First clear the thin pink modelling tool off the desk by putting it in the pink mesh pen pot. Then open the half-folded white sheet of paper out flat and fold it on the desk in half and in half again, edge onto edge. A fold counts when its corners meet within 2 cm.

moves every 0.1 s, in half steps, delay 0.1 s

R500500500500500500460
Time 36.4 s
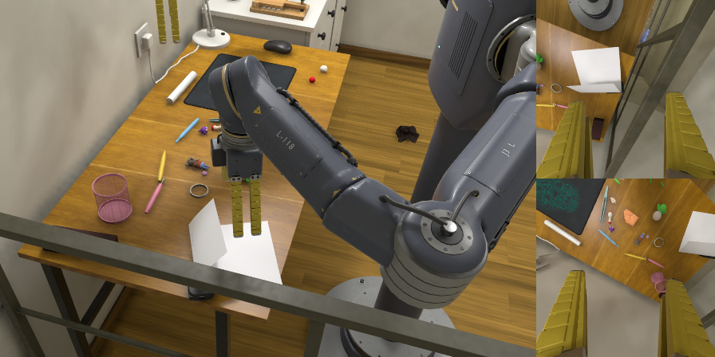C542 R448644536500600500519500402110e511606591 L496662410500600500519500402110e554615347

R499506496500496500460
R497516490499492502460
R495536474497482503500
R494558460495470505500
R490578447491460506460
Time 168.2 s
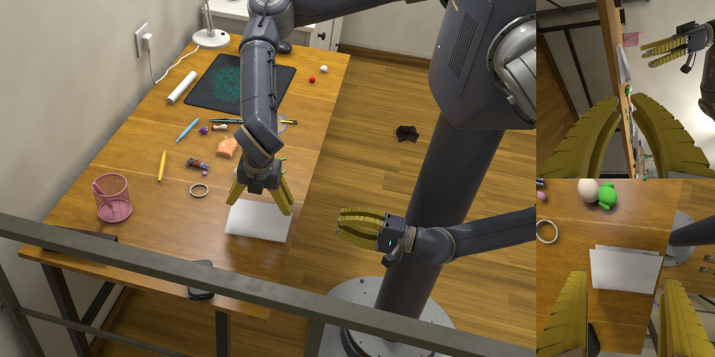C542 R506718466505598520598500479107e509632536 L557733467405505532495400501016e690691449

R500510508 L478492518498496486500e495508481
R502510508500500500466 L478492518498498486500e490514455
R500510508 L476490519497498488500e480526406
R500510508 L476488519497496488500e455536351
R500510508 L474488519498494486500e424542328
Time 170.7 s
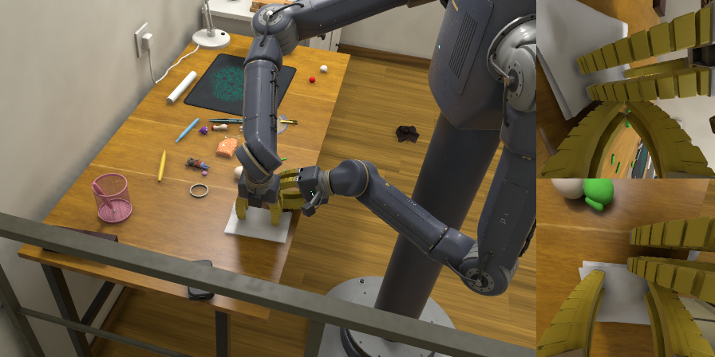C542 R507736473505598520598500478065e512644540 L512731487413546520455411506000e630715422

L498510494
L499512496
L499512498
L500510500
L501508502
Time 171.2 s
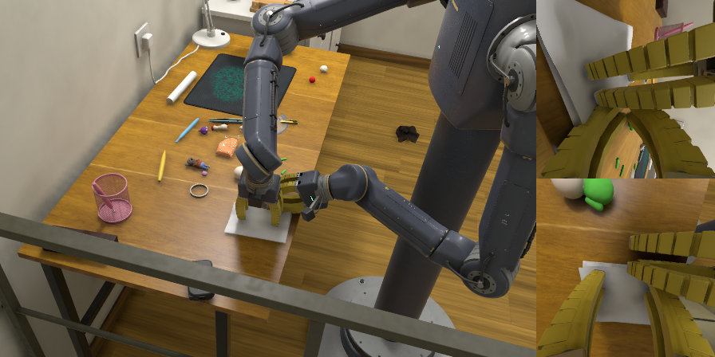C542 R507736473505598520598500478065e512644540 L512733485413546520455411506000e630715421

L500504500
hold
hold
hold
L500502500
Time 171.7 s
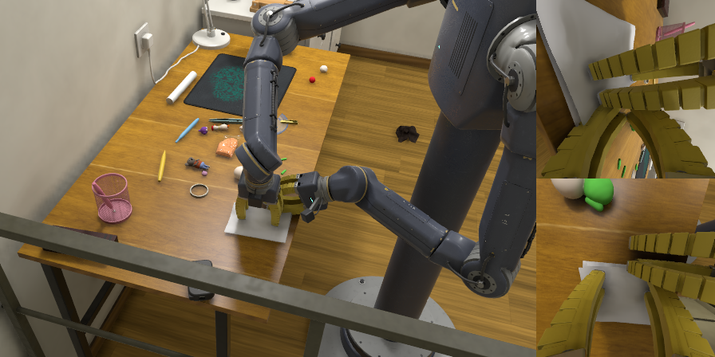C542 R507736473505598520598500478065e512644540 L512734486413546520455411506000e630715421

L500504500
L500506500
L500506500
R500500500500500500500 L500500500
hold
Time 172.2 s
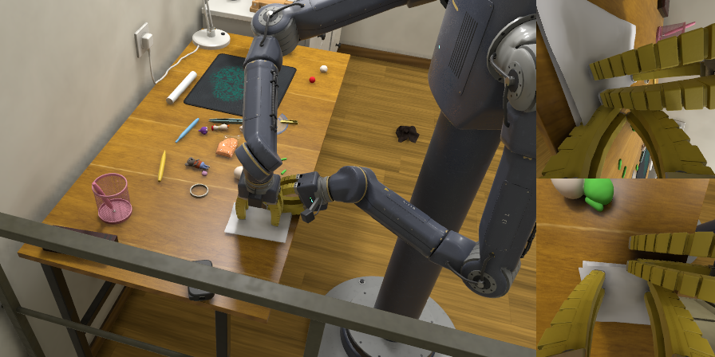C542 R507736473505598520598500478065e512644540 L512734486413546519455411506000e630715421

hold
hold
hold
hold
R500502500 L500502500
hold
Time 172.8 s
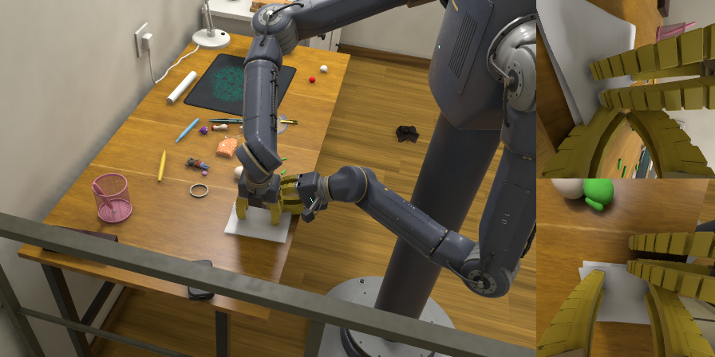C542 R507736473505598520598500478065e512644540 L512734486413546520455411506000e630715421

L500504500
R500504500
L500504500
hold
R499504498
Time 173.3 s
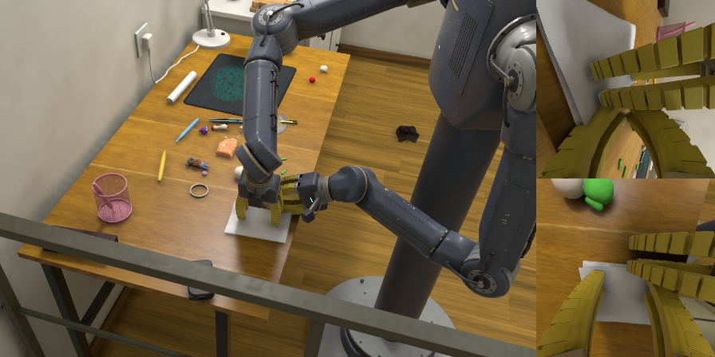C542 R507736473504598520598500478065e512644540 L512734486413546519455411506000e630715421

R498502494
R497502490
R496504486 L500504500
R498504484
R498502484
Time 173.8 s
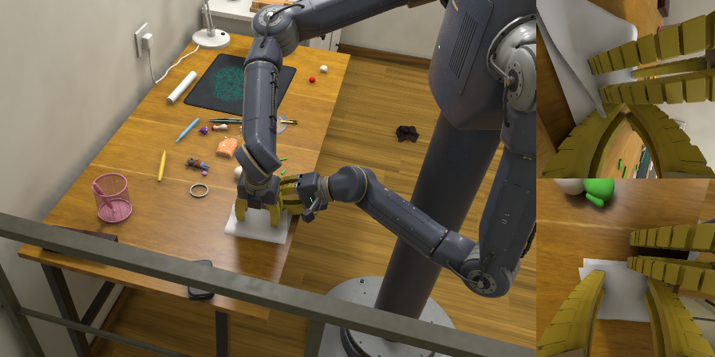C542 R506736472505598520598500478065e512644539 L512734486413546519455411506000e630715421

R499504488
R497504490
hold
hold
hold
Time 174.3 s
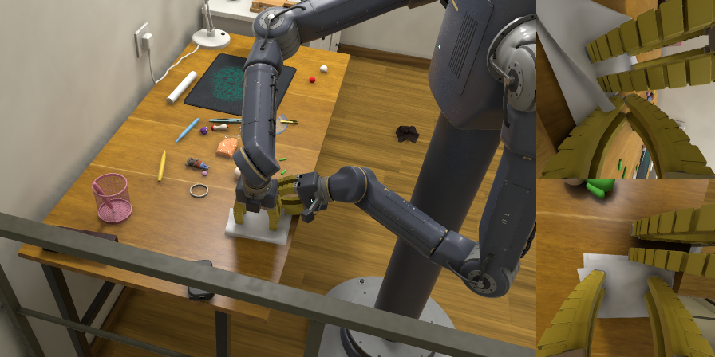C542 R506736469505598520598500478065e513644536 L512734485413546519455411506000e630715421

R502500499500500500503
R502496499
R501488502
R501478502
R501468502
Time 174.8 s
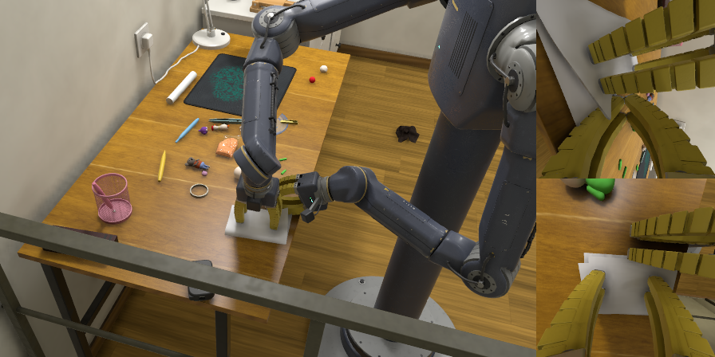C542 R506734470504598520598500478068e512643536 L512734486413546519455411506000e630715421

R501458502
R499452502
R498450501
R500462500
R500476500
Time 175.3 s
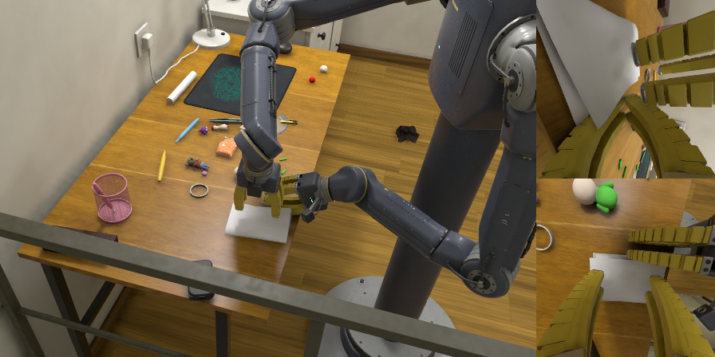C542 R506723470504598520598500478069e509635538 L512735486413546519455411506000e630715421

R500490500
hold
hold
hold
L501500502
L503496503
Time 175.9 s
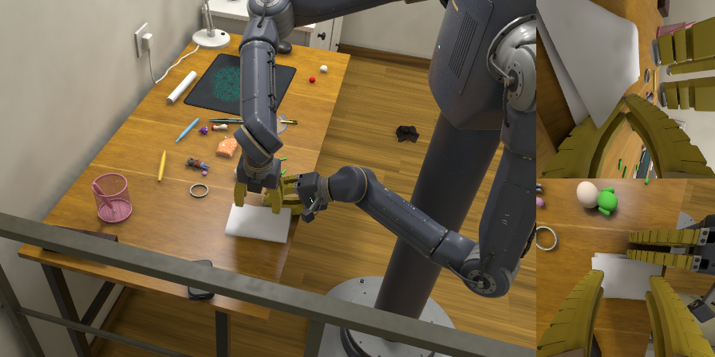C542 R506721470504598520598500478069e509633539 L512734486413546519455411506000e630715421

L509490504
L519486501
L537486499
L549488498
L547490496
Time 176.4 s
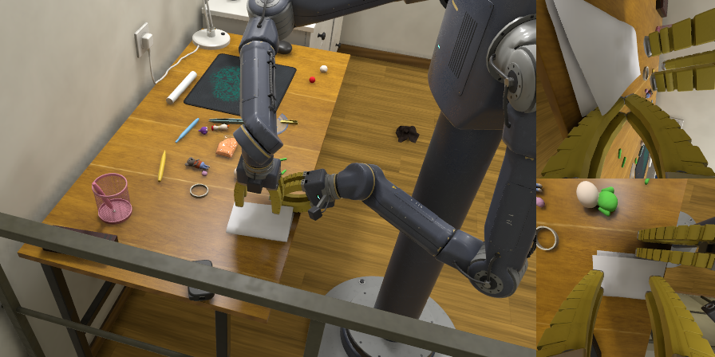C542 R506721470505598520598500478069e509633538 L517732486413546520454411506000e634715421

L532494498
L516498498
hold
L500500500
hold
R500500500500500500531
R503504503501500504500 L498500501
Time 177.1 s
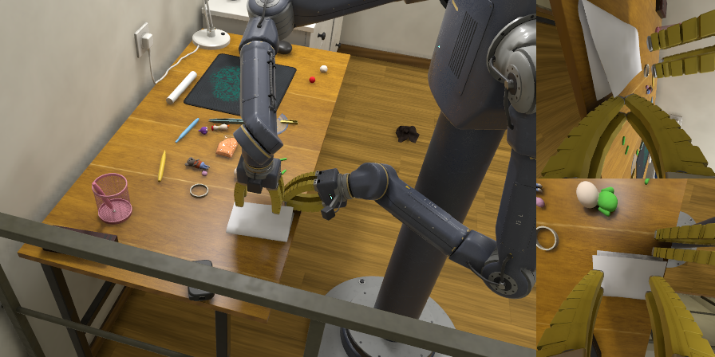C542 R506721470505598520598500478069e509633538 L523731485413546520455411506000e641714420

R506508507502500508500 L496500501
R511514510503500512500 L494500500502500499500
R514518513502500516500 L492502500
R514522515502500516500 L492502500504498499500
R511522512504500514500 L492500502
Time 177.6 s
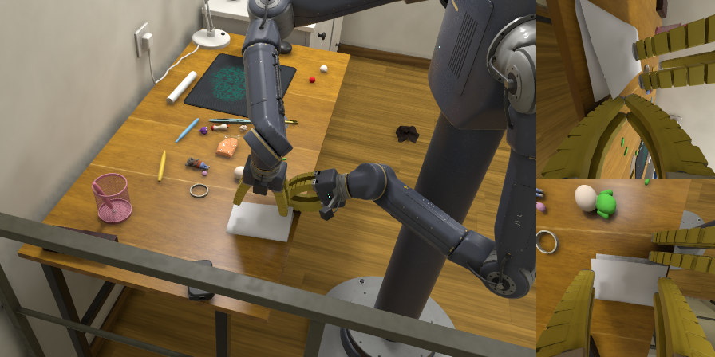C542 R508723472497598522597508478098e509633538 L522731485413546520454411505000e640714420

R508526506503500510500 L492502500504498499500
R505528503 L492502500
R501532504 L494502502502498499500
R500530500 L496500501
R500524500
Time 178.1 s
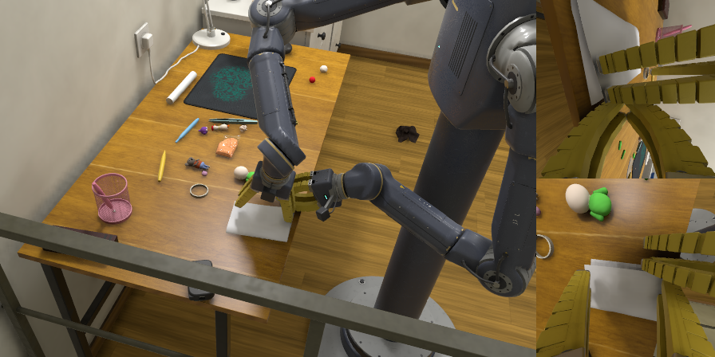C542 R510730474490597523596515478101e510637538 L520731486413546520454411502000e639714421

R498518501
R500514500
R500510500
R500506500
hold
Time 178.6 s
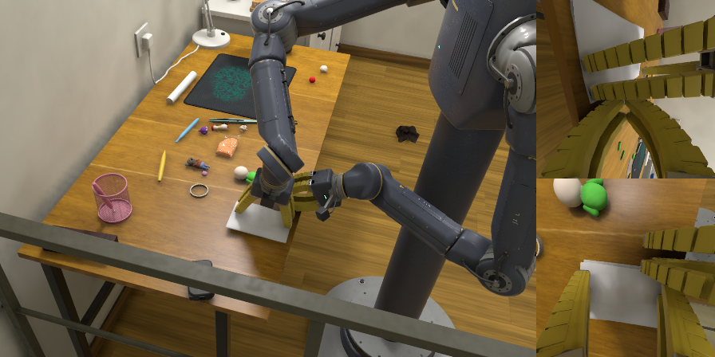C542 R510734473490597523597515479101e511640537 L520731485413546519454411502000e639714421

hold
hold
hold
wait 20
L499502496
L500504492
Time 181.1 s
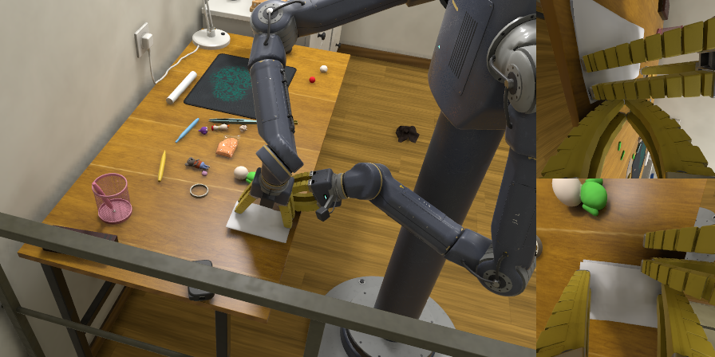C542 R510735473491597523597514479101e511640538 L520731485413546519454411502000e639714421

L501508489
L502510491
L500512494
L499514498
L500512500
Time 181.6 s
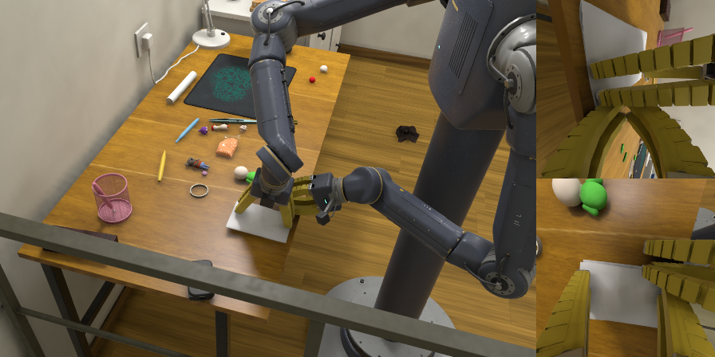C542 R510735473491597523597514479101e511640538 L520733484413546519454411502000e639714419

L500510500
hold
hold
L500508500502500499500
hold
hold
